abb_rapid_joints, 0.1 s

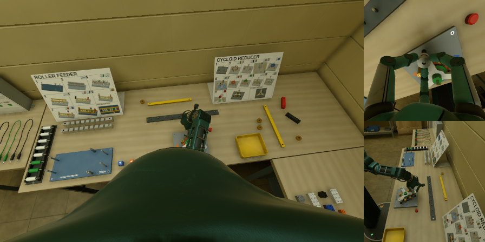R joints 19 11 80 33 -68 122, 483 -80 73, 0 0 -100, -84 -54 0, 29, tips 0 -24 151, 19 11 151, -19 11 151. Torso joints 825. Base. Camera 94 -5 902, 48 -4 -88, -8 -100 0
MoveAbsJ [18.8,11.4,80.1,32.8,-67.7,122.1], vmax, fine, tool0;
g_MoveTo 29.0;
Set_thumb [0.0,-24.3,151.0];
Set_index [18.9,10.9,151.1];
Set_middle [-19.3,11.2,150.6];
Set_torso [825.5];
Set_base [0.0,0.0,0.0];

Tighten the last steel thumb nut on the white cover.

MoveAbsJ [20.9,17.2,71.7,39.7,-84.0,95.2], vmax, fine, tool0;
g_MoveTo 42.3;
Set_thumb [0.0,-29.9,151.9];
Set_index [25.7,14.8,151.3];
Set_middle [-24.9,13.9,151.8];
